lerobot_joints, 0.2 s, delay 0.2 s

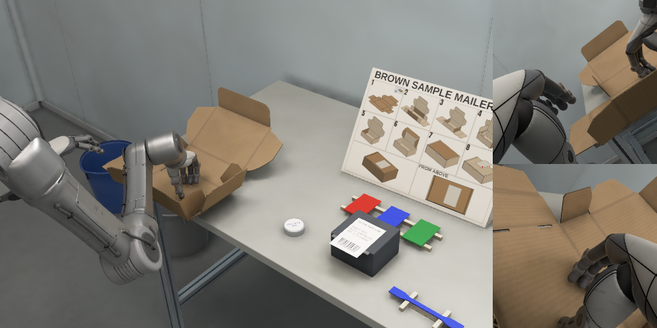R joints 20 13 -42 96 12 -66 19, 587 -27 819, 0 0 -100, 85 53 0, 47, tips 13 19 134, 25 82 135, 7 83 135, -11 83 131. L joints -30 6 -32 127 -41 -37 36, 412 167 900, 50 0 -87, -87 1 -50, 104, tips 9 10 133, 25 -112 135, 6 -112 135, -11 -110 132. Torso joints 833. Base. Camera -249 -1177 1846, 56 60 -57, 69 -72 -8
{"right_j1.pos": 20.5, "right_j2.pos": 13.1, "right_j3.pos": -42.1, "right_j4.pos": 96.0, "right_j5.pos": 11.8, "right_j6.pos": -65.8, "right_j7.pos": 19.1, "right_grip.pos": 45, "right_thumb_x.pos": 13.4, "right_thumb_y.pos": 19.3, "right_thumb_z.pos": 134.1, "right_index_x.pos": 24.9, "right_index_y.pos": 81.8, "right_index_z.pos": 135.2, "right_middle_x.pos": 6.7, "right_middle_y.pos": 82.8, "right_middle_z.pos": 135.2, "right_ring_x.pos": -11.3, "right_ring_y.pos": 83.0, "right_ring_z.pos": 131.3, "left_j1.pos": -30.4, "left_j2.pos": 6.5, "left_j3.pos": -31.5, "left_j4.pos": 126.6, "left_j5.pos": -41.0, "left_j6.pos": -36.7, "left_j7.pos": 35.8, "left_grip.pos": 100, "left_thumb_x.pos": 8.8, "left_thumb_y.pos": 9.9, "left_thumb_z.pos": 133.1, "left_index_x.pos": 24.7, "left_index_y.pos": -112.3, "left_index_z.pos": 134.8, "left_middle_x.pos": 6.5, "left_middle_y.pos": -112.0, "left_middle_z.pos": 135.2, "left_ring_x.pos": -11.5, "left_ring_y.pos": -110.1, "left_ring_z.pos": 131.8, "t1.pos": 832.8, "forward.pos": 0.0, "left.pos": 0.0, "turn_left.pos": 0.0}

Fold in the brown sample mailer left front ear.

{"right_j1.pos": 20.3, "right_j2.pos": 12.9, "right_j3.pos": -42.3, "right_j4.pos": 94.9, "right_j5.pos": 11.7, "right_j6.pos": -65.0, "right_j7.pos": 19.0, "right_grip.pos": 49, "right_thumb_x.pos": 13.3, "right_thumb_y.pos": 19.5, "right_thumb_z.pos": 134.4, "right_index_x.pos": 25.6, "right_index_y.pos": 87.8, "right_index_z.pos": 135.4, "right_middle_x.pos": 7.4, "right_middle_y.pos": 84.4, "right_middle_z.pos": 135.4, "right_ring_x.pos": -11.2, "right_ring_y.pos": 82.3, "right_ring_z.pos": 131.3, "left_j1.pos": -30.2, "left_j2.pos": 8.1, "left_j3.pos": -29.9, "left_j4.pos": 118.8, "left_j5.pos": -47.2, "left_j6.pos": -30.2, "left_j7.pos": 45.7, "left_grip.pos": 94, "left_thumb_x.pos": 9.2, "left_thumb_y.pos": 5.3, "left_thumb_z.pos": 134.0, "left_index_x.pos": 24.7, "left_index_y.pos": -106.7, "left_index_z.pos": 135.7, "left_middle_x.pos": 6.5, "left_middle_y.pos": -107.7, "left_middle_z.pos": 135.4, "left_ring_x.pos": -11.5, "left_ring_y.pos": -106.2, "left_ring_z.pos": 131.3, "t1.pos": 831.6, "forward.pos": 0.0, "left.pos": 0.0, "turn_left.pos": 0.0}
